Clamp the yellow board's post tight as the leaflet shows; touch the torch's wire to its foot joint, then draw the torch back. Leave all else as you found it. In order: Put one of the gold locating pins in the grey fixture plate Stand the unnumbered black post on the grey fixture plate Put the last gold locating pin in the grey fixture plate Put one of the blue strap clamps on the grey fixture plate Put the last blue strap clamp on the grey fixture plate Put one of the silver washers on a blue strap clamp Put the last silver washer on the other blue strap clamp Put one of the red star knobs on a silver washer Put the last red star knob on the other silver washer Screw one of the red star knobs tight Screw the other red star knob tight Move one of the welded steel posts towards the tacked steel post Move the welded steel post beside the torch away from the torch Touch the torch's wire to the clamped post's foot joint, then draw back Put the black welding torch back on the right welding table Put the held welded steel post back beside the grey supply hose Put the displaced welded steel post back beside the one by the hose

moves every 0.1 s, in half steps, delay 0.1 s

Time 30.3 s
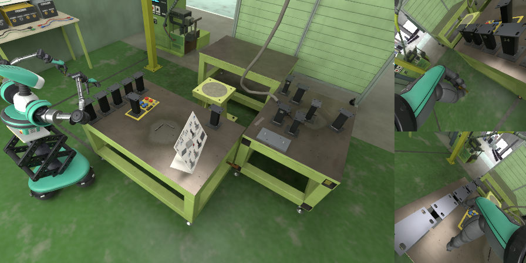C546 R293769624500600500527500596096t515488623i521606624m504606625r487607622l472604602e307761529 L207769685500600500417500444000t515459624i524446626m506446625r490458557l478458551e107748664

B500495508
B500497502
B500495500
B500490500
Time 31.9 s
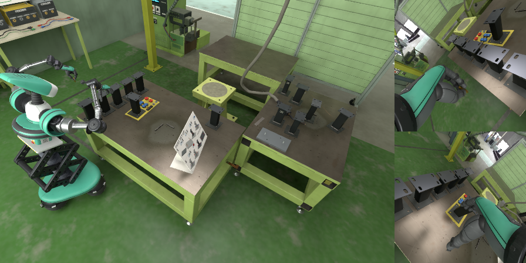C546 R331769599500600500525500597096t515488623i521606624m504606625r487607622l472604602e348761504 L244769659501600500418500442000t515459624i524446626m506446625r490458557l478458551e144748634

B500434500
B500431500
B500429499
B500428500
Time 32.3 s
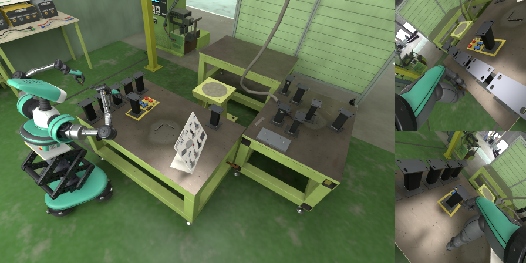C546 R354769584500600500525500597096t515488623i521606624m504606625r487607622l472604602e370761489 L267769643500600500418500442000t515459624i524446626m506446625r490458557l478458551e167748618

B500426500
B500425500
B500424500
B500423500
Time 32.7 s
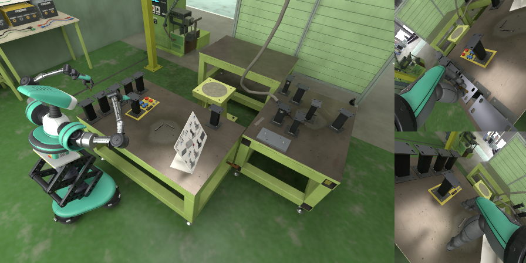C546 R375769569500600500525500597096t515488623i521606624m504606625r487607622l472604602e389761476 L288769628500600500418500442000t515459624i524446626m506446625r490458557l478458551e185748606

B500423500
B500423500
B500424500
B500425500
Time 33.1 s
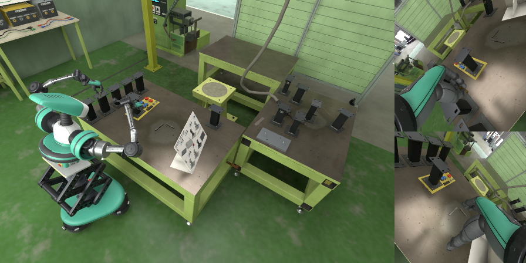C546 R404769549500600500525500597096t515488623i521606624m504606625r487607622l472604602e421761454 L317769608500600500418500442000t515459624i524446626m506446625r490458557l478458551e217748584

B500427499
B500428500
B500430500
B500432500
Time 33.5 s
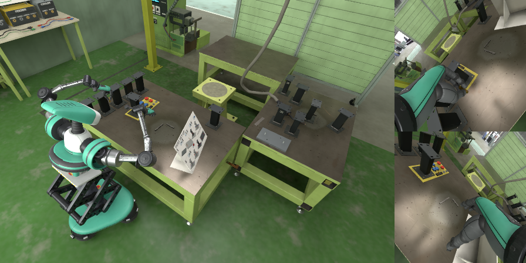C546 R425769535500600500525500597096t515488623i521606624m504606625r487607622l472604602e439761442 L338769594500600500418500442000t515459624i524446626m506446625r490458557l478458551e235748571

B500435499
B500438500
B500442500
B500445500
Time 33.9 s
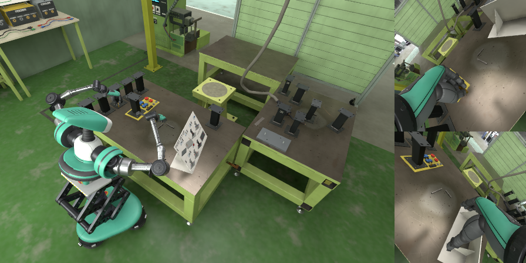C546 R449769518500600500525500597096t515488623i521606624m504606625r487607622l472604602e465761423 L362769578500600500418500442000t515459624i524446626m506446625r490458557l478458551e261748553

B500449500
B500453500
B500458500
B500462500
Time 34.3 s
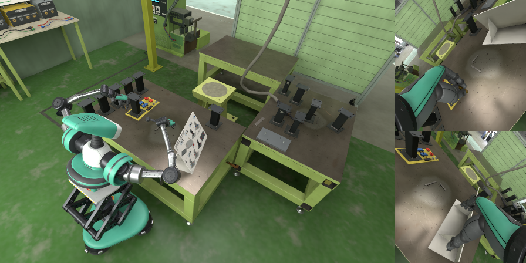C546 R465769507500600500525500597096t515488623i521606624m504606625r487607622l472604602e481761412 L378769567500600500418500442000t515459624i524446626m506446625r490458557l478458551e277748542

B500467500
B500471500
B500476500
B500481500
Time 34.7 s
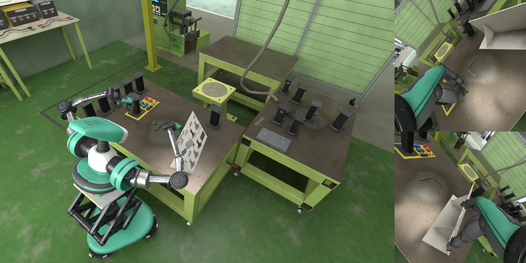C546 R473769501500600500525500597096t515488623i521606624m504606625r487607622l472604602e489761407 L387769560500600500418500442000t515459624i524446626m506446625r490458557l478458551e285748537

B500487500
B500492500
hold
B500497500
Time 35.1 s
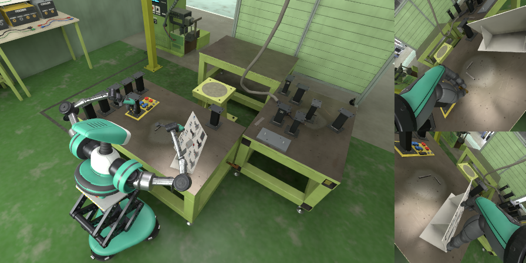C546 R478769498500600500525500597096t515488623i521606624m504606625r487607622l472604602e494761403 L391769558500600500418500442000t515459624i524446626m506446625r490458557l478458551e290748533

B500493500
B500487500
B500482500
B500477500
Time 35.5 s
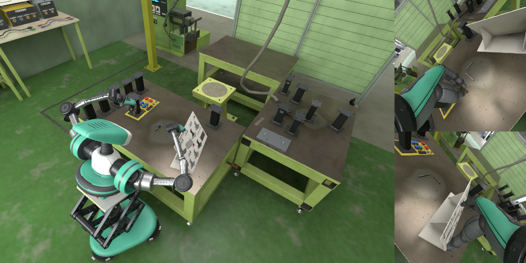C546 R481769496500600500525500597096t515488623i521606624m504606625r487607622l472604602e498761401 L394769555501600500418500442000t515459624i524446626m506446625r490458557l478458551e294748531

B500473500
B500468500
B500463500
B500458500
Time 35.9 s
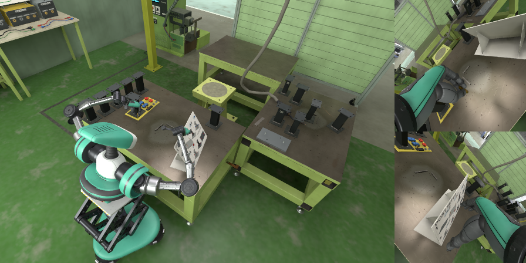C546 R489769490500600500525500597096t515488623i521606624m504606625r487607622l472604602e505761396 L402769549501600500418501442000t515459624i524446626m506446625r490458557l478458551e301748526

B500454500
B500450500
B500446500
B500443500
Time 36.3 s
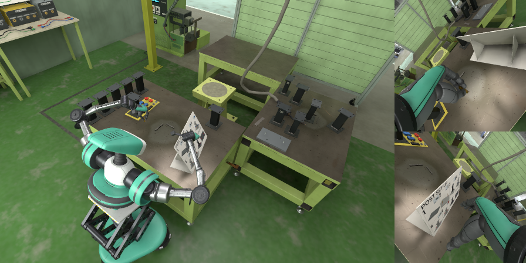C546 R505769479500600500525500597096t515488623i521606624m504606625r487607622l472604602e519761385 L418769539501600500418500442000t515459624i524446626m506446625r490458557l478458551e316748515

B500440500
B500437500
B500433500
B500431501
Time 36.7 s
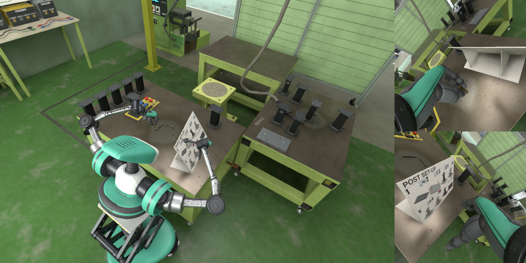C546 R525769465500600500525500597096t515488623i521606624m504606625r487607622l472604602e539761372 L438769525501600500418500442000t515459624i524446626m506446625r490458557l478458551e335748502

B500429501
B500428500
B500426500
B500425500
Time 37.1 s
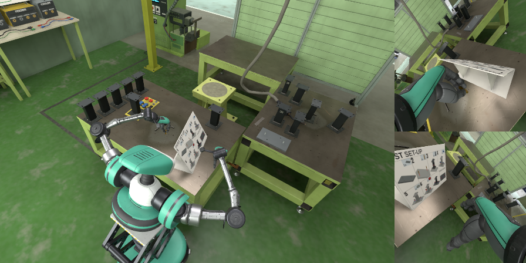C546 R552769447500600500525500597096t515488623i521606624m504606625r487607622l472604602e568761352 L465769506500600500418500442000t515459624i524446626m506446625r490458557l478458551e364748481

B500424500
B500424500
B500424500
B500424500
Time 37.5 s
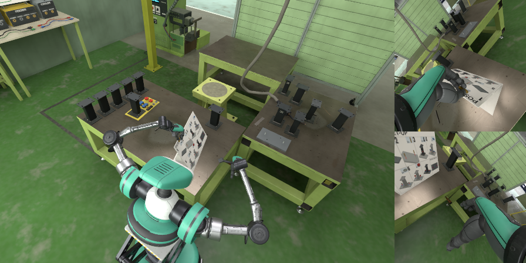C546 R577769430500600500525500597096t515488623i521606624m504606625r487607622l472604602e594761334 L490769489500600500418500442000t515459624i524446626m506446625r490458557l478458551e390748464

B500425500
B500426501
B500427500
B500429500
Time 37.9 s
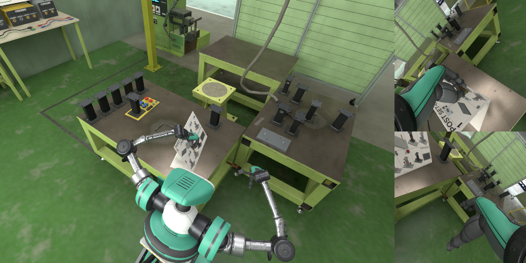C546 R598769415500600500525500597096t515488623i521606624m504606625r487607622l472604602e612761322 L511769474500600500419500442000t515459624i524446626m506446625r490458557l478458551e408748451

B500431500
B500434500
B500436500
B500440500
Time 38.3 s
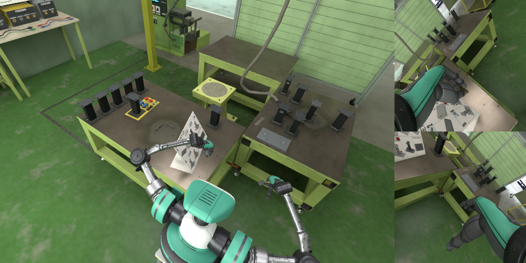C546 R624769397500600500525500597096t515488623i521606624m504606625r487607622l472604602e640761302 L537769456500600500418500442000t515459624i524446626m506446625r490458557l478458551e436748432

B500443501
B500446500
B500449500
B500454500
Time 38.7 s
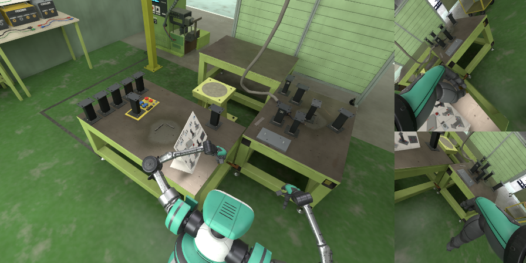C546 R642769385500600500525500597096t515488623i521606624m504606625r487607622l472604602e658761290 L555769444500600500419500442000t515459624i524446626m506446625r490458557l478458551e454748419

B500459500
B500463500
B500467500
B500472500
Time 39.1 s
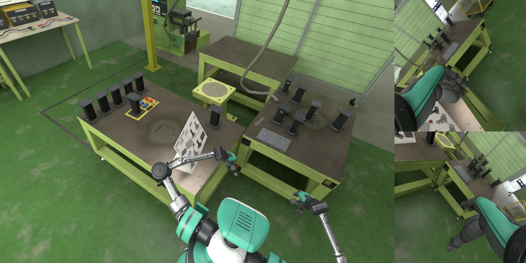C546 R653769377500600500525500597096t515488623i521606624m504606625r487607622l472604602e668761283 L566769436500600500419500442000t515459624i524446626m506446625r490458557l478458551e464748412

B500477500
B500482500
B500487500
B500492500
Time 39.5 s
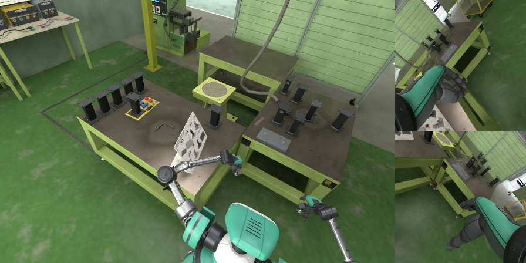C546 R660769372500600500525500597096t515488623i521606624m504606625r487607622l472604602e677761277 L573769431500600500419500442000t515459624i524446626m506446625r490458557l478458551e472748407

hold
hold
hold
hold
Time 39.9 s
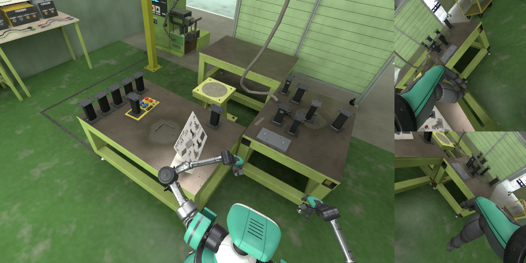C546 R661769371500600500525500597096t515488623i521606624m504606625r487607622l472604602e678761276 L574769431500600500419500442000t515459624i524446626m506446625r490458557l478458551e474748406

B502500500
B505500500
B508500500
B511500500
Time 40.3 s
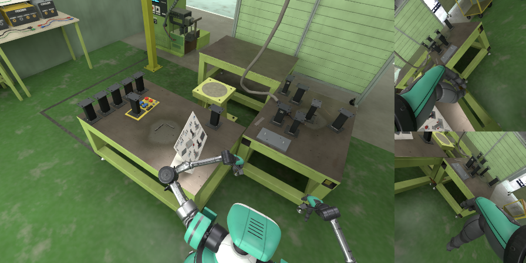C546 R662769372500600500525500597096t515488623i521606624m504606625r487607622l472604602e679761278 L575769432500600500419501442000t515459624i524446626m506446625r490458557l478458551e475748407

B514499500
B517499500
B519499500
B523500500
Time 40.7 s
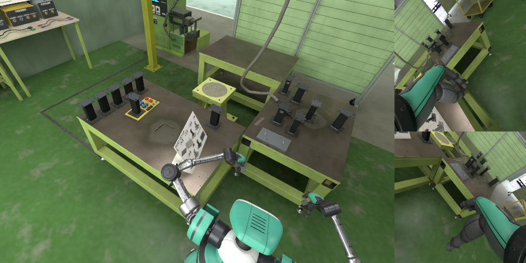C546 R666769377500600500525500597096t515488623i521606624m504606625r487607622l472604602e682761281 L579769436500600500419501442000t515459624i524446626m506446625r490458557l478458551e478748410

B525500500
B528500499
B530499499
B533499500
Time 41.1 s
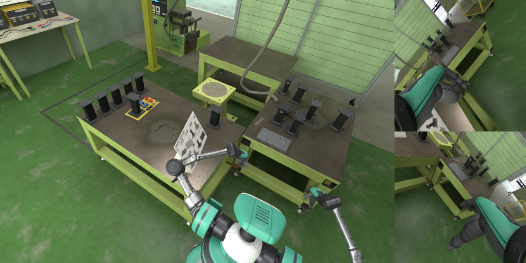C546 R671769385500600500525500597096t515488623i521606624m504606625r487607622l472604602e687761289 L584769445501600500418501442000t515459624i524446626m506446625r490458557l478458551e483748418

B535499500
B537499500
B539499499
B540499500
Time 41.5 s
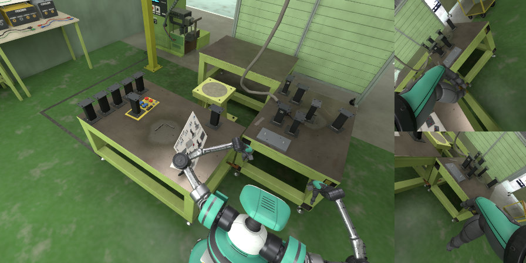C546 R680769397500600500525500597096t515488623i521606624m504606625r487607622l472604602e696761300 L593769456500600500418500442000t515459624i524446626m506446625r490458557l478458551e492748430

B542499499
B543498500
B544498499
B544499500
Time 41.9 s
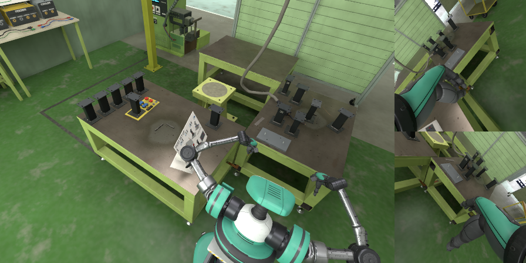C546 R690769410500600500525500597096t515488623i521606624m504606625r487607622l472604602e705761313 L603769469500600500418500442000t515459624i524446626m506446625r490458557l478458551e502748443

B545499500
B546499500
B546499499
B545499499
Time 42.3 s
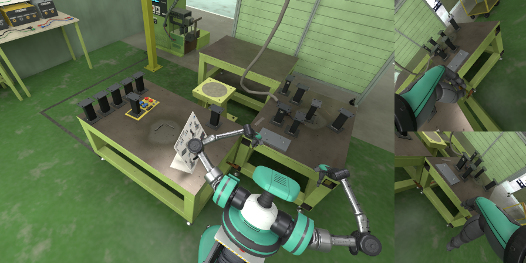C546 R702769427500600500525500597096t515488623i521606624m504606625r487607622l472604602e719761331 L616769486500600500418500442000t515459624i524446626m506446625r490458557l478458551e515748462

B545498500
B545499500
B544499500
B543499499
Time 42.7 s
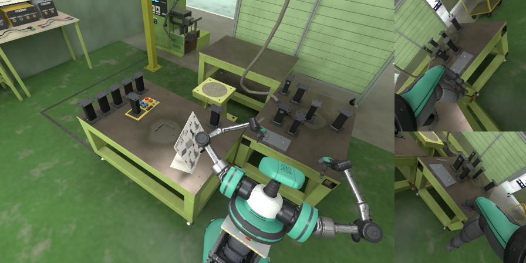C546 R713769441500600500525500597096t515488623i521606624m504606625r487607622l472604602e729761346 L626769500500600500418500442000t515459624i524446626m506446625r490458557l478458551e526748476

B542499500
B541499500
B539499500
B537499499
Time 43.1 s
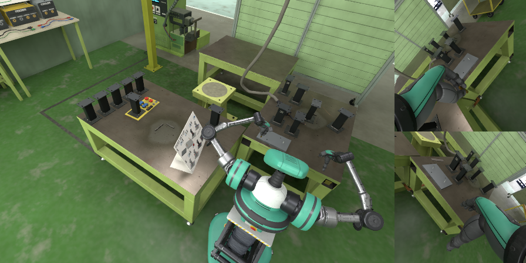C546 R723769454500600500525500597096t515488623i521606624m504606625r487607622l472604602e739761359 L636769514500600500418500442000t515459624i524446626m506446625r490458557l478458551e536748489

B535499499
B533499500
B531499500
B529499500
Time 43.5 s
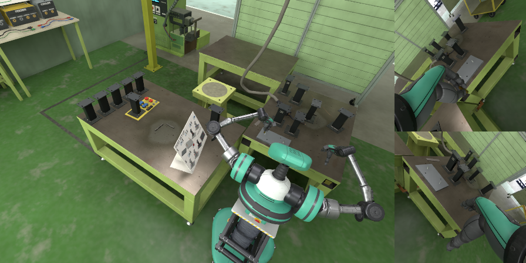C546 R731769465500600500526500597096t515488623i521606624m504606625r487607622l472604602e747761370 L644769525500600500418500443000t515459624i524446626m506446625r490458557l478458551e544748500

B526499500
B523500500
B520500500
B518499500
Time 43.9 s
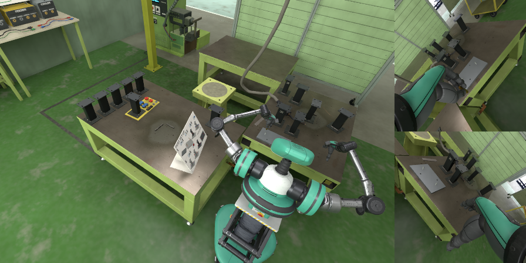C546 R737769473500600500526500597096t515488623i521606624m504606625r487607622l472604602e753761377 L650769532500600500418500443000t515459624i524446626m506446625r490458557l478458551e550748508

B515499500
B512500499
B508500499
B505500500
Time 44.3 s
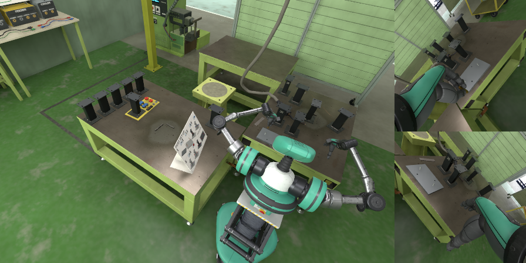C546 R740769477500600500526500597096t515488623i521606624m504606625r487607622l472604602e756761381 L654769536500600500418500443000t515459624i524446626m506446625r490458557l478458551e553748512

hold
hold
hold
L514528515501502498500
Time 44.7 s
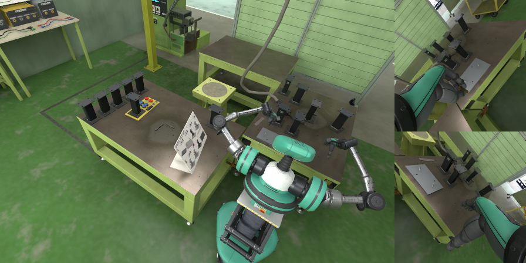C546 R740769477500600500526500597096t515488623i521606624m504606625r487607622l472604602e756761382 L653769537500600500418500443000t515459624i524446626m506446625r490458557l478458551e553748513

L529560533502506497500
L543588550503508495500
L549598559504510493500
L553604563505510491500e531516523
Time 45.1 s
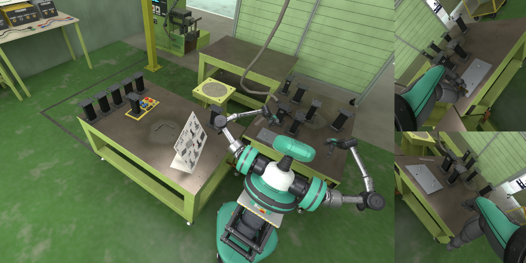C546 R740769477500600500526500597096t515488623i521606624m504606625r487607622l472604602e756761382 L661784545503600501415503447000t515459624i524446626m506446625r490458557l478458551e557751516

L554604566505510491500e539514525
L551604567505510491500e544518528
L550608566505510491500e545528526
L546608564506510490500e548532525
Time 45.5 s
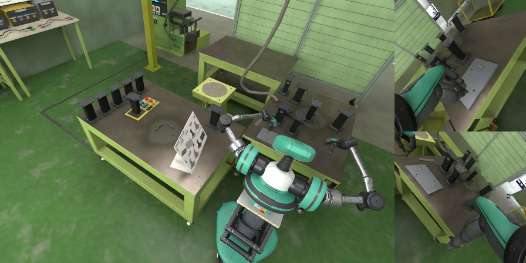C546 R740769477500600500526500597096t515488623i521606624m504606625r487607622l472604602e756761382 L672805559508600503412509453000t515459624i524446626m506446625r490458557l478458551e565755521

L541606556508508491500e547534523
L533602542506506494500e545532519
L523596527503504495500e538534515
L514582515502502497500e529526510
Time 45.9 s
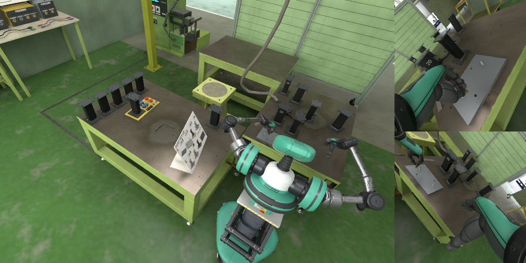C546 R740769477500600500526500597096t515488623i521606624m504606625r487607622l472604602e756761382 L678824567512599505410513457000t515459624i524446626m506446625r490458557l478458551e573760525

L508562507
L502534501
hold
hold
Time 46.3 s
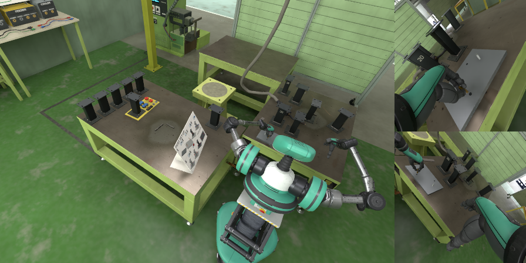C546 R740769477500600500526500597096t515488623i521606624m504606625r487607622l472604602e756761382 L680835568513599506410514458000t515459624i524446626m506446625r490458557l478458551e577764526

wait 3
L500498500
hold
hold
L499504502495500501500
L499508502489500503500
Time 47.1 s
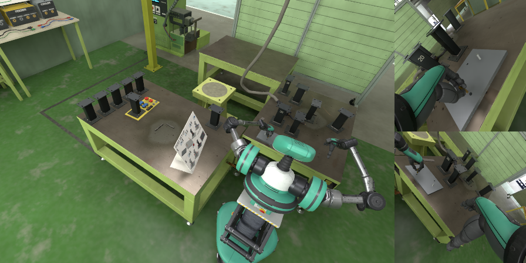C546 R740769477500600500526500597096t515488623i521606624m504606625r487607622l472604602e756761382 L680835569513599505410514458000t515459624i524446626m506446625r490458557l478458551e577764526

L500512500491500504500
L503512499494500503500
L501510498
L500504500
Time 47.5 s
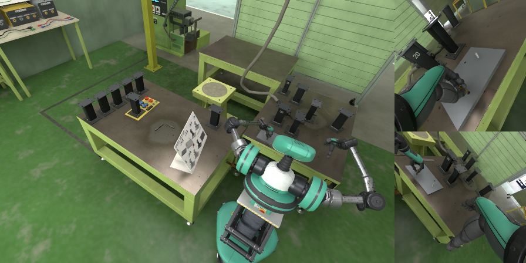C546 R740769477500600500526500597096t515488623i521606624m504606625r487607622l472604602e756761382 L680838569511599500410509457000t515459624i524446626m506446625r490458557l478458551e579765527

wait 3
L498500499
L498502499
L498506499
L498510499
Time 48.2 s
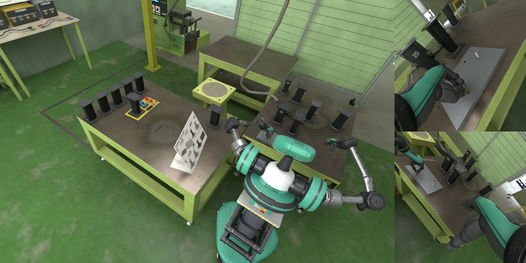C546 R740769477500600500526500597096t515488623i521606624m504606625r487607622l472604602e756761382 L680838568511599500410509457000t515459624i524446626m506446625r490458557l478458551e579766527

L498510499
L498510499
L500510500
L500510500
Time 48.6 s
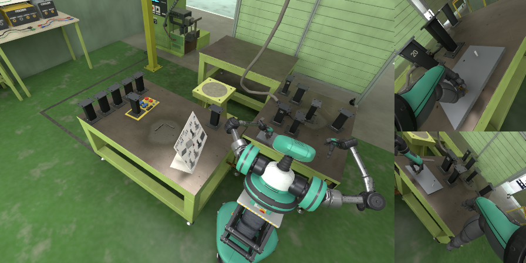C546 R740769477500600500526500597096t515488623i521606624m504606625r487607622l472604602e756761382 L679840568511599500410509457000t515459624i524446626m506446625r490458557l478458551e580767527

L500510500
hold
hold
L501500498
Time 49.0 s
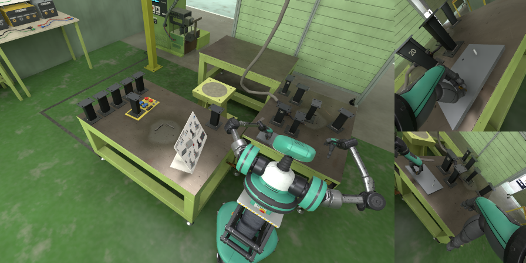C546 R740769477500600500526500597096t515488623i521606624m504606625r487607622l472604602e756761382 L679842568511599500410509457000t515459624i524446626m506446625r490458557l478458551e580768527

hold
hold
hold
hold
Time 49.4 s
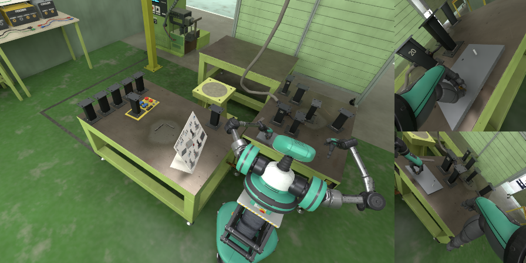C546 R740769477500600500526500597096t515488623i521606624m504606625r487607622l472604602e756761382 L679842568511599500410509457000t515459624i524446626m506446625r490458557l478458551e580768527

Lt500494498i499504499m500502499l500500501
Lt500501499i499498499m501497500r500500503
Lt500510500i500491500m501491500r501502505l500501504
Lt500512500i500489500m501490500r500501507l501502505
Lt499512501i500491500m500490501
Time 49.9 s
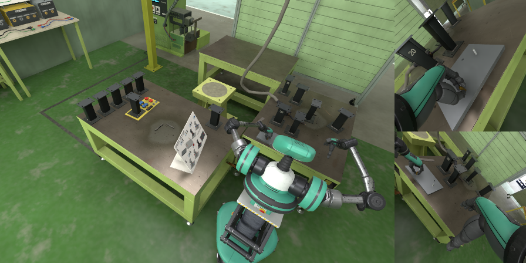C546 R740769477500600500526500597096t515488623i521606624m504606625r487607622l472604602e756761382 L679842568511599500410509457008t515464624i524440626m506440625r490460560l478459554e580768527

Lt500506501i500496500m500496501r500500504
Lt500502500l500500502
Lm500501500r500500502
Ll500500502
hold
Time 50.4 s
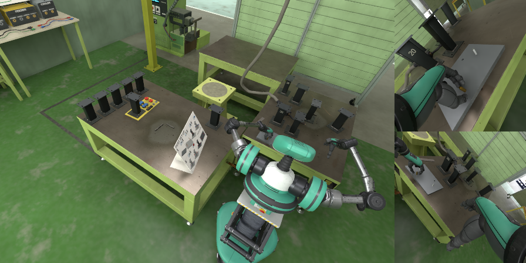C546 R740769477500600500526500597096t515488623i521606624m504606625r487607622l472604602e756761382 L679842568511599500410509457022t515472624i524434626m507434626r490460566l478460558e580768527

L498484499
L499460502l501501501
L493430496500494500500e480466495
L484408484502480501500
L471402462503464502500e446458482
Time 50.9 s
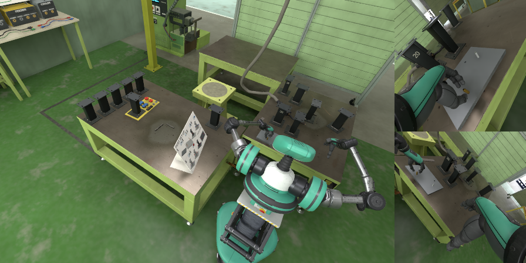C546 R740769477500600500526500597096t515488623i521606624m504606625r487607622l472604602e756761382 L679835568511599500411510456022t515472624i524434626m506435626r490460566l479461560e578765526

L459406446505446503500e439472478
L451412437506434501500
L449410436509428501500
L451408437503428502500
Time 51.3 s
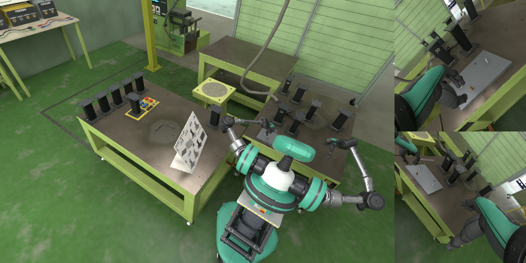C546 R740769477500600500526500597096t515488623i521606624m504606625r487607622l472604602e756761382 L672817559509599506430511430022t515472624i524434626m506435626r490460566l479461560e567758523

L453408441493430508500
L455410446485430510500e529446498
L455410453481430512500e538442499
L454412464483430509500e535438492
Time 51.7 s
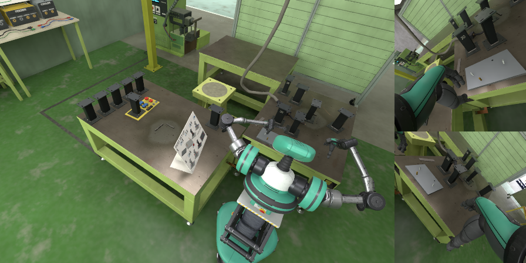C546 R740769477500600500526500597096t515488623i521606624m504606625r487607622l472604602e756761382 L662799547503600507471508405022t515472624i524434626m506435626r490460566l479461560e567751521

L452418479491428504500e528448491
L452424491497430501500e519458490
L453428498498434499500e518464489
L461438500498444499500e514464487
